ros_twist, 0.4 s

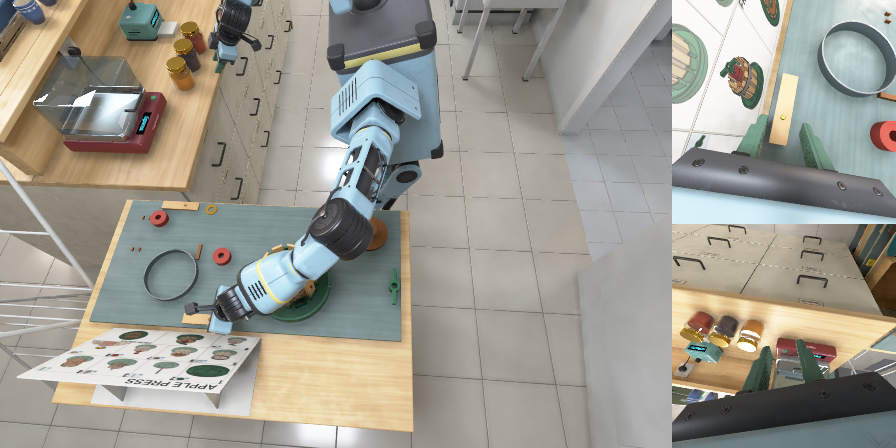R 510 -99 242, 53 -12 -84, -19 95 -26, 34. L 475 656 56, 56 -4 -83, -8 -100 -1, 46. Base. Camera 102 893 1051, 4 -45 -89, -100 0 -4

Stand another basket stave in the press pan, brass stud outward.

right_twist: {linear: {x: 0.000, y: 0.000, z: 0.000}, angular: {x: 0.00, y: 0.00, z: 0.00}}
right_gripper: {position: 0.034}
left_twist: {linear: {x: 0.023, y: -0.006, z: -0.067}, angular: {x: -0.01, y: -0.02, z: -0.01}}
left_gripper: {position: 0.006}
cmd_vel: {linear: {x: 0.000, y: 0.000}, angular: {z: 0.000}}
